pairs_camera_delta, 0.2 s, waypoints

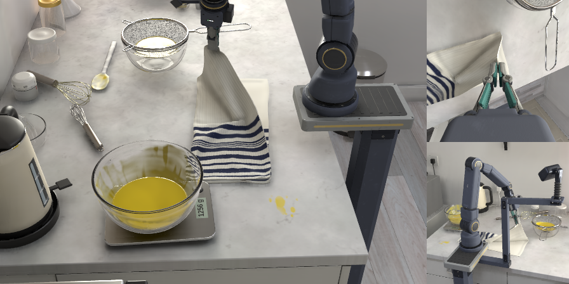R 0 -254 1512, -1 58 81, 21 -79 57, 3. Camera 879, 0 -79 -62

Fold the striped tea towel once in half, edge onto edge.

position x=-46 y=-2 z=-8 rotation rx=+4.0 ry=-5.4 rz=-5.1 grip=-3
